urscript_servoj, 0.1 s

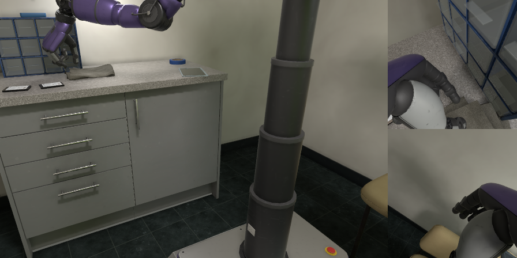R joints 69 5 -66 109 34 -114 77, 660 77 1328, 0 0 -100, 100 0 0, 168, tips 26 -18 216, 37 182 218, 7 183 219, -22 184 213, -49 181 180. L joints -31 20 136 66 9 -79 55, -564 1025 981, 36 32 -88, 93 -7 36, 18, tips 26 -51 218, 37 -113 220, 3 -76 130, -17 -70 116, -37 -69 104. Torso joints 759. Camera -663 -636 1231, 43 82 -39, 89 -46 0
servoj([1.2107, 0.0902, -1.1451, 1.8971, 0.5948, -1.9946, 1.3433]) # right
rq_move(0) # right
set_thumb([0.026, -0.018, 0.216]) # right
set_index([0.037, 0.182, 0.218]) # right
set_middle([0.007, 0.183, 0.219]) # right
set_ring([-0.022, 0.184, 0.213]) # right
set_little([-0.049, 0.181, 0.180]) # right
servoj([-0.5489, 0.3547, 2.3691, 1.1581, 0.1539, -1.3755, 0.9573]) # left
rq_move(228) # left
set_thumb([0.026, -0.051, 0.218]) # left
set_index([0.037, -0.113, 0.220]) # left
set_middle([0.003, -0.076, 0.130]) # left
set_ring([-0.017, -0.070, 0.116]) # left
set_little([-0.037, -0.069, 0.104]) # left
set_torso([0.759])

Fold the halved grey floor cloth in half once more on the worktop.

servoj([1.2104, 0.0908, -1.1463, 1.8972, 0.5923, -1.9929, 1.3443]) # right
servoj([-0.6009, 0.3193, 2.3308, 1.0971, 0.2670, -1.3036, 0.9932]) # left
set_thumb([0.026, -0.050, 0.218]) # left
set_index([0.036, -0.113, 0.220]) # left
set_ring([-0.018, -0.070, 0.116]) # left
